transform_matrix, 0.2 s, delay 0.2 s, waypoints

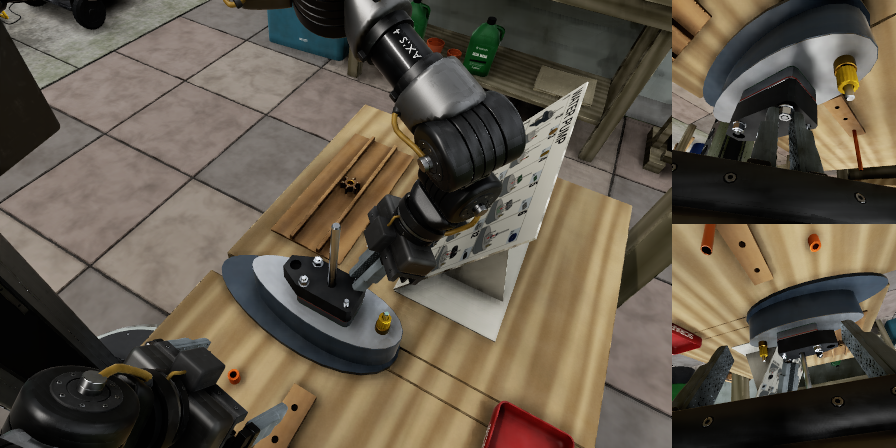R 466 -7 992, 17 56 -81, -96 29 0, 110. L 551 200 947, -41 -24 -88, 51 -86 0, 12. Base. Camera 602 -128 1468, -18 61 -77, 94 34 5
right matrix: -0.236 -0.956 0.174 0.466 -0.773 0.293 0.563 -0.007 -0.589 -0.002 -0.808 0.992; gripper: 0.110
left matrix: 0.755 0.513 -0.408 0.551 0.452 -0.858 -0.243 0.200 -0.475 -0.001 -0.880 0.947; gripper: 0.012
base: 0.000 0.000 0.000

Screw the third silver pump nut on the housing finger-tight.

right matrix: -0.233 -0.957 0.175 0.465 -0.774 0.292 0.562 -0.007 -0.588 -0.004 -0.809 0.992
left matrix: 0.863 0.203 -0.463 0.553 0.180 -0.979 -0.095 0.201 -0.473 -0.001 -0.881 0.947; gripper: 0.000
